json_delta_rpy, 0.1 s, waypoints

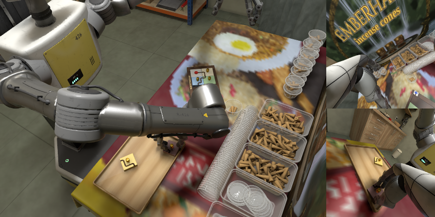R 560 -108 33, 0 0 -100, -90 -44 0, 28, tips 15 29 134, 25 73 136, 7 73 135, -11 43 71. L 625 231 324, 0 0 -100, -100 0 0, 104, tips 9 10 133, 25 -112 135, 7 -113 135, -11 -113 131. Camera 772 -470 754, -33 53 -78, 89 45 -8

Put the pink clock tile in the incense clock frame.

{"right": {"position": {"x": 0.0, "y": 0.2, "z": 1.2}, "rotation": {"roll": 0.1, "pitch": -0.1, "yaw": 0.5}, "grip": 0.21, "thumb": {"thumb_x": 0.1, "thumb_y": 3.8, "thumb_z": -0.5}, "index": {"index_x": 0.0, "index_y": -4.0, "index_z": 0.1}, "middle": {"middle_x": -0.3, "middle_y": -3.7, "middle_z": 0.0}, "ring": {"ring_x": 0.0, "ring_y": 0.0, "ring_z": 0.1}}, "left": {"position": {"x": 0.1, "y": 0.0, "z": -0.1}}}
